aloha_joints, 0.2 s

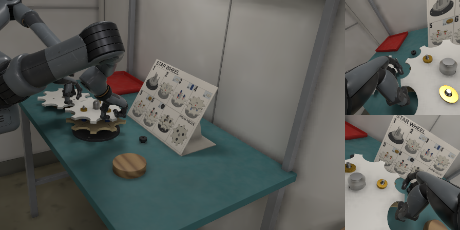R joints 120 76 -122 128 -117 50 -78, 480 -135 964, 4 17 -98, 98 -21 0, 21, tips 17 21 108, 26 72 109, 6 44 75, -13 40 67. L joints 108 62 -101 131 -114 81 -45, 430 91 966, 11 -14 -98, -80 -60 0, 21, tips 17 -21 107, 26 -72 109, 6 -44 75, -13 -40 67. Torso joints 634. Base. Camera -220 -1127 1539, 66 63 -41, 72 -69 9
[1.893, 1.074, -1.762, 2.291, -1.982, 1.422, -0.780, 0.22, 0.017, -0.021, 0.107, 0.026, -0.072, 0.109, 0.006, -0.044, 0.075, -0.013, -0.040, 0.067, 2.095, 1.334, -2.122, 2.240, -2.049, 0.869, -1.353, 0.21, 0.017, 0.021, 0.108, 0.026, 0.072, 0.109, 0.006, 0.044, 0.075, -0.013, 0.040, 0.067, 0.634, 0.000, 0.000, 0.000]

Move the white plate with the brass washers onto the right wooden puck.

[1.869, 1.054, -1.777, 2.288, -2.015, 1.417, -0.754, 0.21, 0.017, -0.021, 0.107, 0.026, -0.072, 0.109, 0.006, -0.044, 0.074, -0.013, -0.040, 0.067, 2.062, 1.310, -2.119, 2.239, -2.095, 0.868, -1.307, 0.22, 0.018, 0.021, 0.107, 0.026, 0.072, 0.109, 0.006, 0.044, 0.075, -0.013, 0.040, 0.067, 0.635, 0.000, 0.000, 0.000]
